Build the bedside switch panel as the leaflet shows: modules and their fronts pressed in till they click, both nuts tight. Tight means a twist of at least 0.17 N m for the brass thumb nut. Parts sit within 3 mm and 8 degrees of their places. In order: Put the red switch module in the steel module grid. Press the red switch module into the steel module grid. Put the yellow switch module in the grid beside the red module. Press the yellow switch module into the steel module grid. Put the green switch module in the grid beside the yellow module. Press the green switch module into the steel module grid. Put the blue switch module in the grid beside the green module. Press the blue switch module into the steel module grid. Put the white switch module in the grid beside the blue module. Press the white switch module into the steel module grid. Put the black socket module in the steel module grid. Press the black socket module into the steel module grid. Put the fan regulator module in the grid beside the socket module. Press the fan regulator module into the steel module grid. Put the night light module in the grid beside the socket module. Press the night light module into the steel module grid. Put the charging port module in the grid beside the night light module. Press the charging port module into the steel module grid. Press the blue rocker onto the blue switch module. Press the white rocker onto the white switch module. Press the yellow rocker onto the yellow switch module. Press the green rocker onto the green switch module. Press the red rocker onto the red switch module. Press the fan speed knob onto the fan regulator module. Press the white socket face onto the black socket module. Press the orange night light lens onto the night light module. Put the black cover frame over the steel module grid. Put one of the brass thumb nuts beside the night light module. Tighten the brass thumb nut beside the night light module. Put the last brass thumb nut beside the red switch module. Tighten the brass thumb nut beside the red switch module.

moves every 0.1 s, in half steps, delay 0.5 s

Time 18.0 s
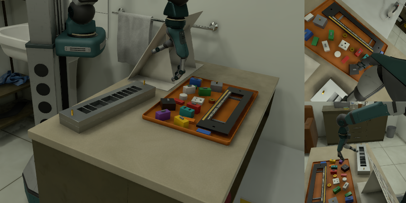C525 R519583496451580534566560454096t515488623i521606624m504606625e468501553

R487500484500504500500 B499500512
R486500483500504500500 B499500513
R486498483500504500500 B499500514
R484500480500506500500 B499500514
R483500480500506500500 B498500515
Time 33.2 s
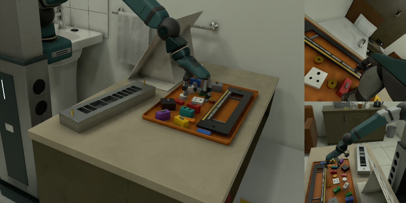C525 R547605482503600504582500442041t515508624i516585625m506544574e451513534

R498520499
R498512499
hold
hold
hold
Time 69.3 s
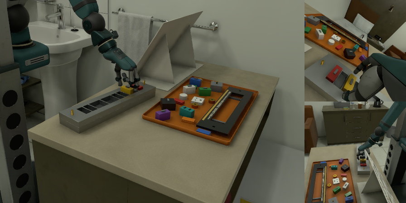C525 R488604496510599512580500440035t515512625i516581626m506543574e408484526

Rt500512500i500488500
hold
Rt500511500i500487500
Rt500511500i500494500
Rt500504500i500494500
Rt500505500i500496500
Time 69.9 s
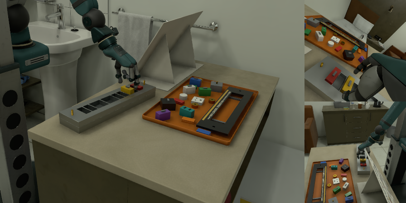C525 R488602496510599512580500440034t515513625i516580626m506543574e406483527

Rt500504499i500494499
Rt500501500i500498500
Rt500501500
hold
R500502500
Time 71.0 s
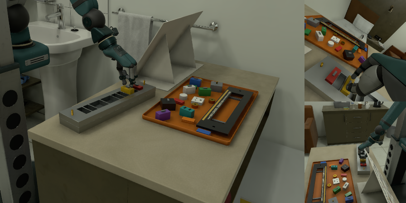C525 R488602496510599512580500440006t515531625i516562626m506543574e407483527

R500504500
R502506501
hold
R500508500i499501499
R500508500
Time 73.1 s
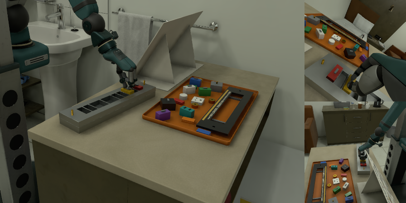C525 R488606496510599513580500440000t516536623i516558624m507544569e409484526

R502510501t500499500i500501500m500499500
R503500499t500497500i500503500m500500501
R503490499t500495500i500505500
R509480493500500500500t500484500i499515501m500500502
R517474486499498502500t500479501i499519502m500500502
R525480476497496503500i499516501m500500502
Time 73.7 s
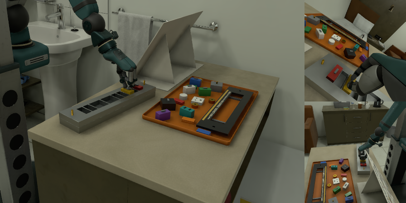C525 R488605496510599513580500440000t515536623i516558624m507544566e409484526

R534490467494496504500m500500506
R542498457494496504500
R549502451494494504500
R552504450494494504500i500501500
R553502451494494504500
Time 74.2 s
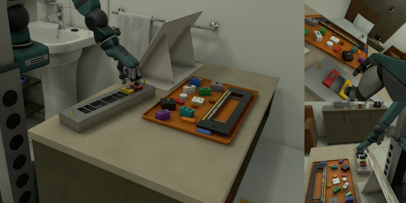C525 R491601494508599512581500441027t515518624i515575625m507544568e408484526

R554502449494494504500
R558504444492494503500
R558506444492494503500
R557506448494494504500
R552506450495494502500
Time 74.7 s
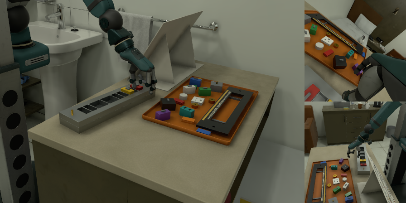C525 R503601482504600507584501445035t515512624i515581625m507544574e415489521

R548506449493494501500
R545510452495496502500
R545512456496498500500
R542514462
R536512467498498499500
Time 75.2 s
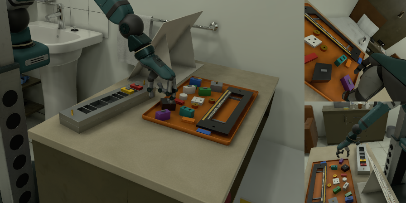C525 R518602468499600502587502450035t515512624i515581625m507544574e426499514

R526512474
R521512481498500499500
R516508487
R509506493
R503502497
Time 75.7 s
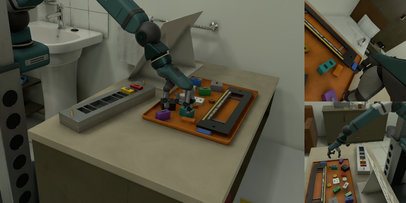C525 R530605457498600499588502453035t515512624i515581625m507544574e435511507

hold
R500500500
hold
hold
R499502502
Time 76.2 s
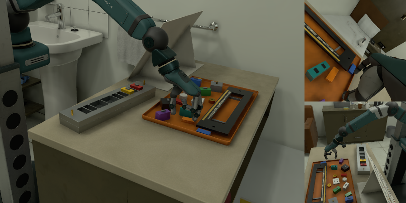C525 R534608453497600498588501453035t515512624i515581625m507544574e439518505

R498504504
R496506505
R495508507498500499500
R495510507
R496510505498500499500
R497510503
R497512503500500500500
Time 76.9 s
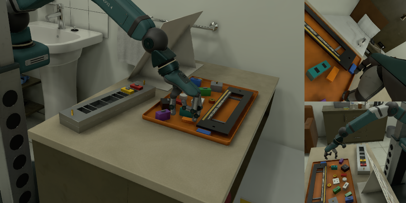C525 R534608453498600498588501453035t515512624i515581625m507544574e439518505

R497512501
R500512500
R500512500
R500512500
R500510500
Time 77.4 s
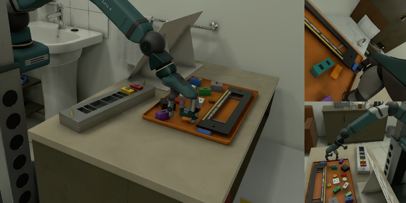C525 R533611454499600497588500453035t515512624i515581625m507544574e439517505

R500506500
R500504500
hold
R500502500
R499502502
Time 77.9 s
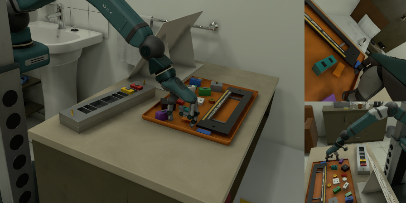C525 R533614454499600497588500453035t515512624i515581625m507544574e439519505

R499504502
R500504500
R500504500
R500504500
R500504500
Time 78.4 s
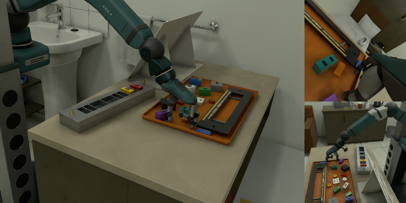C525 R533615454499600497588500453035t515512624i515581625m507544574e440519504

R500504500
R500504500
hold
R500500500
hold
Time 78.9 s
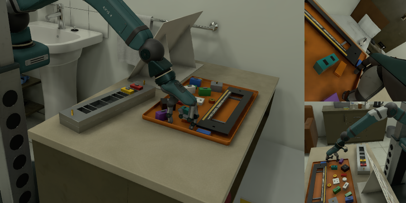C525 R533616455499600497588500453035t515512624i515581625m507544574e440520504

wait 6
R499498502
R498496499
R498498495
R498500490
R496502490
R495502491498500499500
R494500493
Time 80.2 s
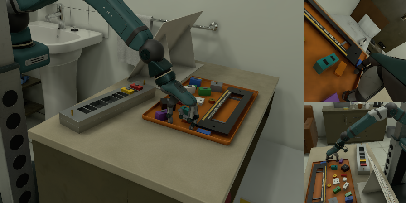C525 R533617455499600497588500453035t515512624i515581625m507544574e440520504

R495498491
R495500491499500502500t499500500
R495500491
R495498491t498500500
R493498491497500501500
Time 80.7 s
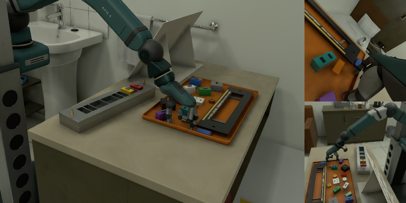C525 R532617453499600497588500453035t515512624i515581625m507544574e440520503

R493498491
R495498491t498500500
R495498491
R496500494t497500500
hold
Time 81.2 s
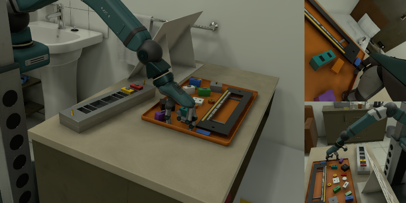C525 R531616451498600496588500453035t516512624i515581625m507544574e439520503

hold
Ri499500500
R499500497
R498500495
R496500494
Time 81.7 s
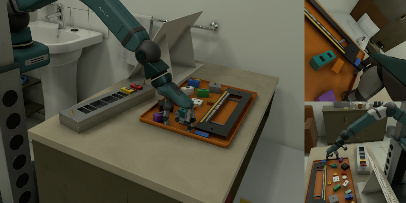C525 R530616449498600495588500453035t516513625i515581625m507544574e439520502

R495500491497498501500t498499499
R494500489
R493500486
R491500485
R487500484497500501500i501500500
R486500481
